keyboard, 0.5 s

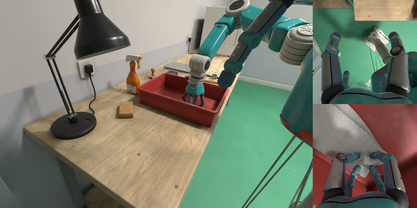R 192 393 665, 1 100 0, 86 0 -51, 34, tips 0 -24 123, 24 0 123, 0 23 123, -24 0 123. L 152 61 185, 0 100 0, -24 0 97, 126, tips 0 73 123, 73 0 123, 0 -73 123, -73 0 123. Camera 422, 2 50 86, 100 -5 0

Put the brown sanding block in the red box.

R> d5 s2 z16 thumb 0 -5 0 index 5 0 0 middle 0 4 0 ring -5 0 0
